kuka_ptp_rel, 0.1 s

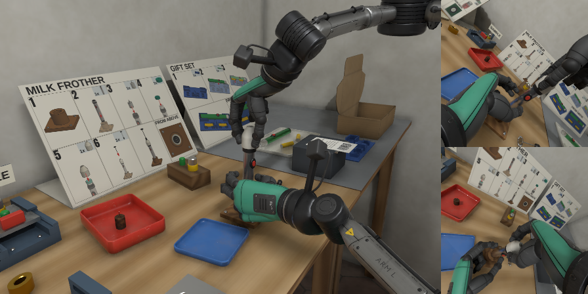R joints 103 15 -98 95 57 -89 101, 531 30 170, 1 0 -100, 95 -31 1, 23, tips 14 27 124, 23 63 125, 7 67 125, -10 43 56, -22 42 51. L joints 2 19 -30 112 -41 -26 138, 526 40 89, 62 -76 -18, -77 -64 1, 31, tips 15 -24 124, 24 -70 125, 6 -69 125, -10 -40 66, -22 -39 59. Torso joints 242. Base. Camera 196 570 383, 56 -75 -34, -81 -59 -2

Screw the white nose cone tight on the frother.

R: PTP_REL {A1 -0.02, A2 1.05, A3 0.02, A4 0.97, A5 -0.38, A6 1.89, A7 -2.62}
R: GRIP(8.0)
L: PTP_REL {A1 0.03, A2 -0.20, A3 0.02, A4 -0.25, A5 -0.16, A6 0.16, A7 0.05}
